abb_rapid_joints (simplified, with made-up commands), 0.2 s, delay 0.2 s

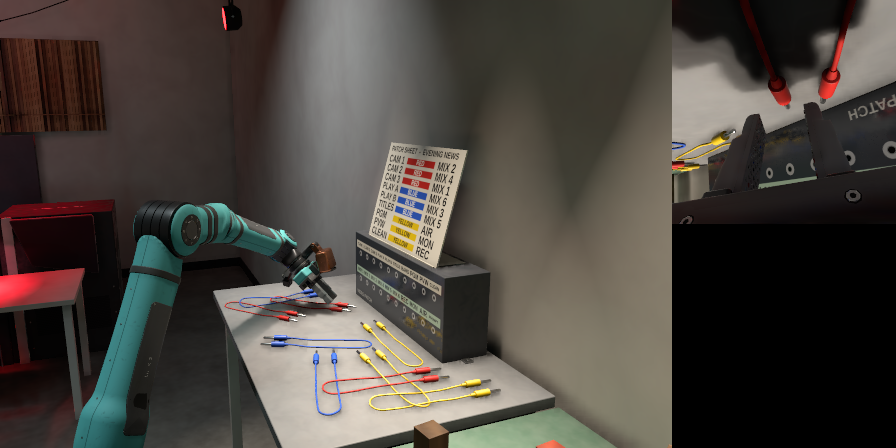R joints -60 24 88 -50 73 104, 611 629 44, 65 -33 -69, 45 89 0, 32. Camera 390 -941 604, 15 97 -20, 99 -15 -1
MoveAbsJ [-60.0,23.8,88.2,-49.6,72.6,104.5], v10, fine, tool0;
g_MoveTo 32.0;

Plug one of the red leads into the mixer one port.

MoveAbsJ [-59.1,24.7,89.8,-50.5,70.3,105.9], v60, fine, tool0;
